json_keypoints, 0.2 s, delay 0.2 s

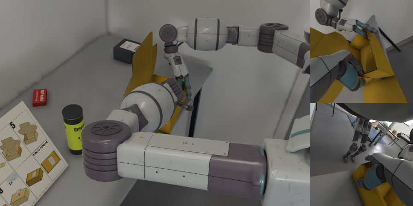R 654 -411 862, 4 -3 -100, -74 67 -5, 43, tips 27 51 152, 32 164 134, 6 66 150. L 662 -164 878, 33 16 -93, -44 90 0, 12, tips 21 -41 153, 30 -74 154, 6 -74 155. Base. Camera 204 752 1810, 33 -69 -65, -88 -47 4
{"right": {"points": [649.8, -406.6, 982.2, 677.5, -431.8, 863.9, 630.7, -389.4, 860.8], "thumb": [26.7, 51.0, 152.2], "index": [32.0, 163.7, 134.0], "middle": [5.7, 65.5, 150.0]}, "left": {"points": [622.5, -182.7, 989.7, 655.2, -149.2, 878.1, 669.5, -177.9, 878.3], "thumb": [21.2, -41.1, 152.8], "index": [29.7, -73.5, 154.3], "middle": [5.9, -73.6, 154.5]}, "base": [0.0, 0.0, 0.000]}

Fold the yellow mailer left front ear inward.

{"right": {"points": [649.7, -406.2, 982.3, 668.4, -423.7, 863.5, 639.8, -397.5, 861.5], "thumb": [23.9, 68.5, 145.4], "index": [33.7, 156.5, 140.1], "middle": [7.2, 50.0, 141.0]}, "left": {"points": [622.6, -182.6, 989.7, 648.0, -134.1, 878.0, 677.0, -192.6, 878.3], "thumb": [21.1, -23.1, 152.7], "index": [29.7, -91.3, 154.3], "middle": [5.9, -91.8, 154.0]}, "base": [-0.1, 0.0, 0.000]}
